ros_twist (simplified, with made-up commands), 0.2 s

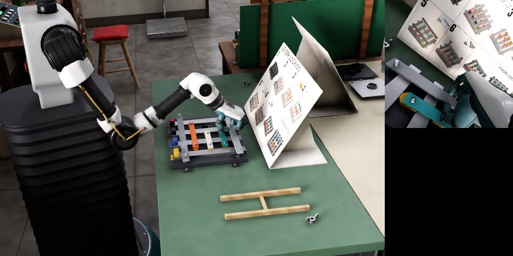R 530 -269 29, -1 1 -100, 97 -25 -1, 8, tips 18 30 107, 18 62 109, 7 45 63, -11 43 56, -22 42 51. Base. Camera -62 -1529 877, 29 81 -51, 93 -36 -5

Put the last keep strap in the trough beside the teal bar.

twist: {linear: {x: -0.001, y: -0.003, z: -0.009}, angular: {x: 0.00, y: 0.00, z: 0.00}}
gripper: {position: 0.008}
thumb: {thumb_x: -0.002, thumb_y: -0.070, thumb_z: 0.031}
index: {index_x: -0.004, index_y: 0.068, index_z: 0.036}
middle: {middle_x: 0.000, middle_y: 0.000, middle_z: 0.000}
ring: {ring_x: 0.000, ring_y: 0.000, ring_z: 0.000}
little: {little_x: 0.000, little_y: 0.000, little_z: 0.000}
cmd_vel: {linear: {x: 0.000, y: 0.000}, angular: {z: 0.00}}
